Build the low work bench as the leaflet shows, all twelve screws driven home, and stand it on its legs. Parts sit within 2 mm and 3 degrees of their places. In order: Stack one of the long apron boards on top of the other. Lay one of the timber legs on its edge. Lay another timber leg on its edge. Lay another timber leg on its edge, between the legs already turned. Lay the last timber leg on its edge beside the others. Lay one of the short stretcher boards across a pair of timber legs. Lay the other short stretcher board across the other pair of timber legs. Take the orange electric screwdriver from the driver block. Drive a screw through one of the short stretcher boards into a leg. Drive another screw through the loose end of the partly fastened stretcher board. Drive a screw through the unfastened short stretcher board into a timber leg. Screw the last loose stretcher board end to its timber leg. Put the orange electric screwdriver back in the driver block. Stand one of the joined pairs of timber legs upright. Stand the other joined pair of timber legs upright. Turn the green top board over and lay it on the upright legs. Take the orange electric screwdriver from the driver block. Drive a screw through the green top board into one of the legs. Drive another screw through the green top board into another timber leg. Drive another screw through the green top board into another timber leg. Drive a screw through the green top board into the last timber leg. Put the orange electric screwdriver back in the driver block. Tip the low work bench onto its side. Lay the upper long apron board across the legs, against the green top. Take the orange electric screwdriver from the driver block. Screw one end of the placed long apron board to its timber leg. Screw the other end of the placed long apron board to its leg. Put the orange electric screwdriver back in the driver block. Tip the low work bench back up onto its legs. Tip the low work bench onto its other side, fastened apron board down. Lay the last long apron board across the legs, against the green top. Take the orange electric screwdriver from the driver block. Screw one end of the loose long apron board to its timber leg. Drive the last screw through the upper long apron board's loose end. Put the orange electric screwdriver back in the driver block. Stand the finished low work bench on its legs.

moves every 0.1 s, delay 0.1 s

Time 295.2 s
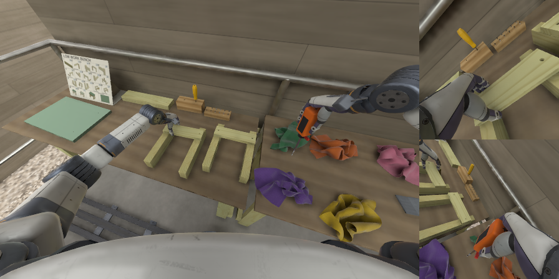C552 R583585335501600500474500597037t513517628i521571629m502569625r490542558l478541553e639554247 L448648386499600500470499405057t519488627i522415627m503416628r488406622l472405607e399596291 E500552

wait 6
L500502500
hold
hold
L501502501
hold
hold
hold
hold
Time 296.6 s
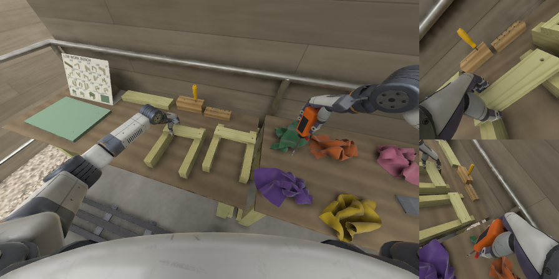C552 R583585335501600500474500597037t513517628i521571629m502569625r490542558l478541553e639554247 L448648386499600500470499405057t519488627i522415627m503416628r488406622l472405607e400596291 E500552

hold
hold
hold
hold
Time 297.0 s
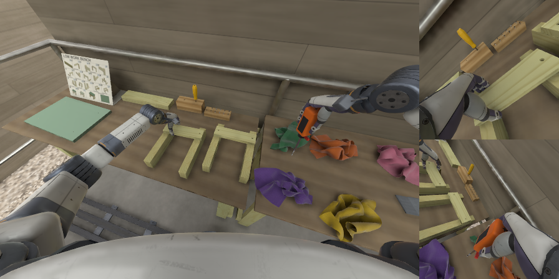C552 R583585335501600500474500597037t513517628i521571629m502569625r490542558l478541553e639554247 L448648386499600500470499405057t519488627i522415627m503416628r488406622l472405607e400596291 E500552

Lt500480498i500510500m500509499
Lt500501500i500501500m500501500
Lt500502500i500498500m500498500r500498500l500498499
Lt500501501i500498500m500498500l500499500
Lr500499500l500501500
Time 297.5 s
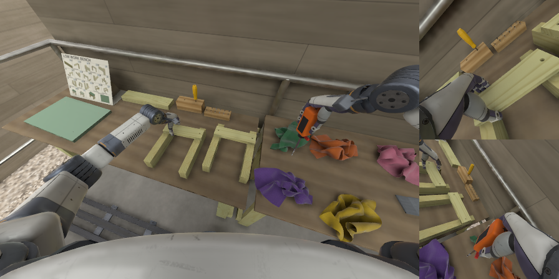C552 R583585335501600500474500597037t513517628i521571629m502569625r490542558l478541553e639554247 L448648386499600500470499405061t519490627i522413627m503414628r488406622l472405607e400596291 E500552

hold
hold
hold
hold
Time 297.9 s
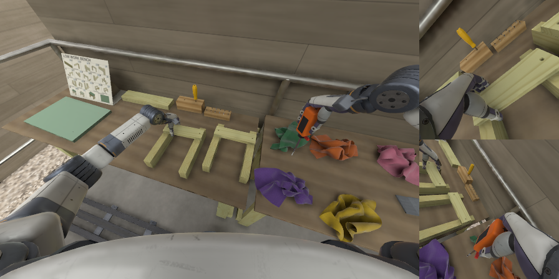C552 R583585335501600500474500597037t513517628i521571629m502569625r490542558l478541553e639554247 L448648386499600500470499405064t519491628i522412627m503413628r488405622l473409608e400596291 E500552

hold
L500498500
L500494500t500498500
L500488500
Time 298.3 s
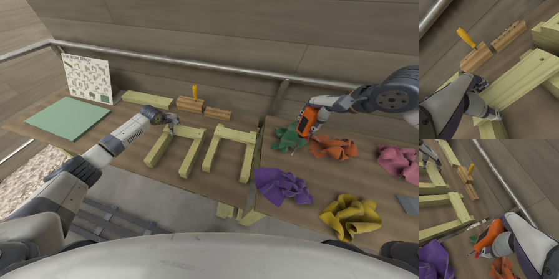C552 R583585335501600500474500597037t513517628i521571629m502569625r490542558l478541553e639554247 L448648386499600500470499405064t519491628i522412627m503413628r488405622l473409608e400596291 E500552

L500480499
L500472498
L499465498t500501500m500499500
L498463494t498506498i500497499m501490498l499495498
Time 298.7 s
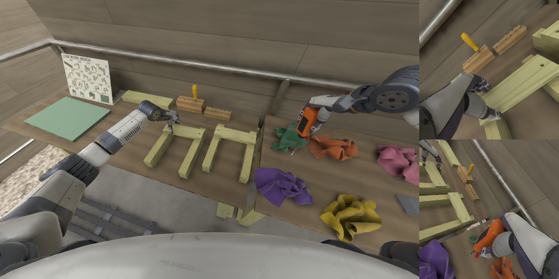C552 R583585335501600500474500597037t513517628i521571629m502569625r490542558l478541553e639554247 L448641386499600500470499405062t519489628i522412627m503413628r488405622l473409608e398593291 E500552

L495463487500499500500t497508497i500495499m501490497
L490465477t497508497i499495499m501494497r500499500
L485469468t498506498i499496499
L481474461499499500500t499504499m500501500e467487475
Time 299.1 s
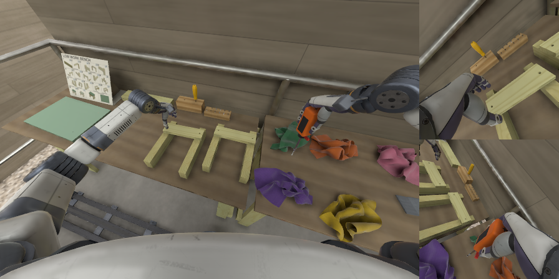C552 R583585335500600500474500597037t513517628i521571629m502569625r490542558l478541553e639553246 L446626381499600500471500404076t516496625i521407626m504404626r488405622l473407608e392589289 E500552

L479479456t499503500e465485470
L480481453499499500500
L482483452499499500500
L483481452500498499500
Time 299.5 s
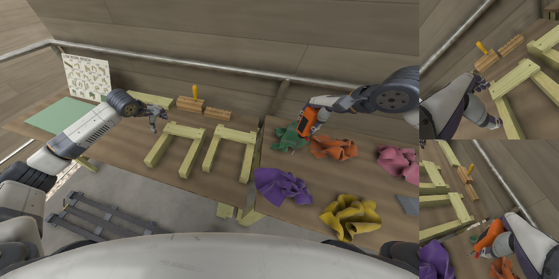C552 R583585335500600500474500597037t513517628i521571629m502569625r490542558l478541553e639553246 L439618366498600500472500404081t515501625i521405625m504405626r488404622l473406607e379584278 E500552

L484481452
L484481455499499500500
L485482460
L487486468499499500500
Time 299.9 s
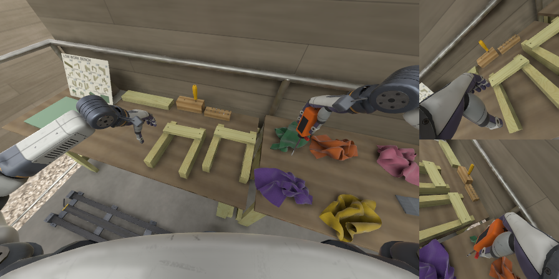C552 R583585335500600500474500597037t513517628i521571629m502569625r490542558l478541553e639553247 L432609345499600501474500403081t515501625i521405625m504405626r488404622l473406607e367575263 E500552

L490492477
L494497486
L497499494
hold
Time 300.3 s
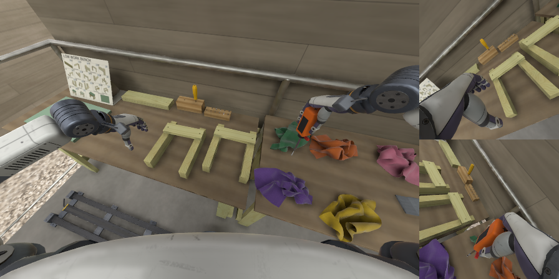C552 R583585335500600500474500597037t513517628i521571629m502569625r490542558l478541553e639553247 L428605335498600500475500403081t515501625i521405625m504405626r488404622l473406607e362567253 E500552

hold
R503495499500500501500
R506489498501500503500
R512483496502500506500
